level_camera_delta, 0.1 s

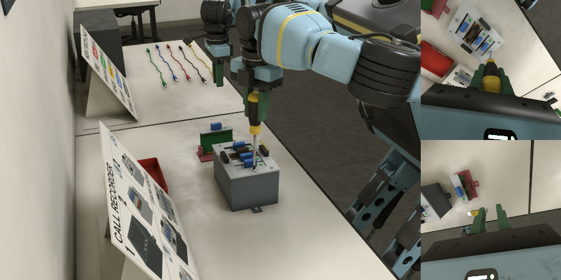R 6 502 1297, 0 100 0, -26 0 97, 24. L 86 443 934, -1 100 -1, 71 0 -71, 29. Base. Camera 702, -2 48 88, 100 4 0

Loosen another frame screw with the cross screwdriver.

R499501500500500500500 L499506500500482499471
